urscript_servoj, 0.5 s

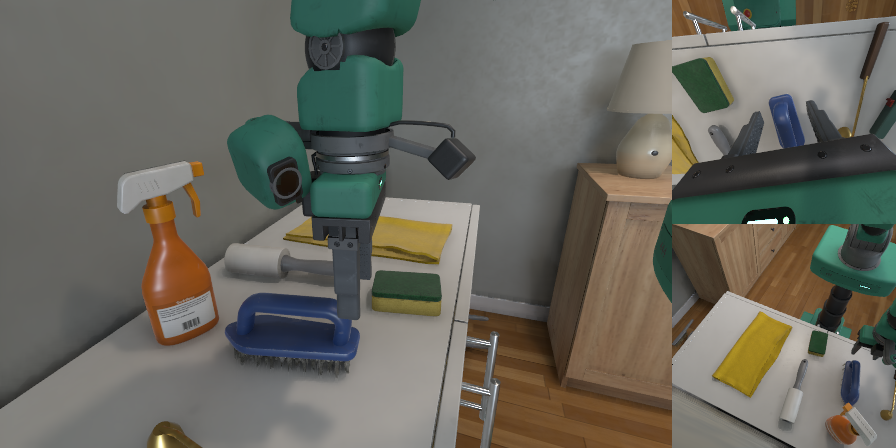R joints -10 9 -14 29 41 14 -18, 461 132 113, 1 0 -100, -15 99 0, 61. Torso joints 379. Camera 354 418 302, 37 -85 -37, -92 -38 -5
servoj([-0.1748, 0.1499, -0.2530, 0.5117, 0.7175, 0.2391, -0.3219])
rq_move(114)
set_torso([0.379])

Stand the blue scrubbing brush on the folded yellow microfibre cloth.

servoj([-0.0963, 0.1727, -0.2800, 0.4679, 0.6926, 0.2663, -0.2867])
